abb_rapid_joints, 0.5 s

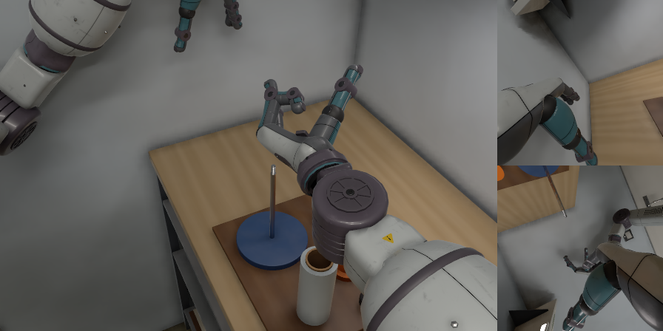R joints 100 54 -81 129 -17 -13 -28, 682 31 390, 81 44 39, -28 87 -41, 83, tips 21 -14 152, 22 125 154, 8 54 93. L joints 79 42 -17 106 46 -106 24, 762 347 341, 0 0 -100, -100 0 0, 119, tips 21 13 152, 30 -130 154, 6 -130 154. Torso joints 453. Camera 192 -350 767, 52 54 -66, 71 -70 -2
T_ROB_R: MoveAbsJ [99.8,53.9,-81.3,128.8,-16.7,-12.6,-28.1], vmax, fine, tool0;
T_ROB_R: g_MoveTo 83.0;
T_ROB_R: Set_thumb [21.4,-13.8,151.9];
T_ROB_R: Set_index [22.0,125.4,154.1];
T_ROB_R: Set_middle [8.3,53.9,93.0];
T_ROB_L: MoveAbsJ [78.9,41.7,-17.3,106.0,46.0,-105.6,24.3], vmax, fine, tool0;
T_ROB_L: g_MoveTo 119.0;
T_ROB_L: Set_thumb [21.3,13.5,151.9];
T_ROB_L: Set_index [30.0,-129.6,153.6];
T_ROB_L: Set_middle [5.8,-130.1,154.5];
Set_torso [453.4];

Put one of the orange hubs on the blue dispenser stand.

T_ROB_R: MoveAbsJ [112.5,51.5,-91.6,128.3,7.5,-29.6,-10.2], vmax, fine, tool0;
T_ROB_R: g_MoveTo 83.2;
T_ROB_R: Set_thumb [21.3,-13.4,152.0];
T_ROB_R: Set_index [21.9,129.5,152.5];
T_ROB_R: Set_middle [8.3,53.9,92.9];
T_ROB_L: MoveAbsJ [79.0,41.7,-17.3,105.9,46.0,-105.6,24.3], vmax, fine, tool0;
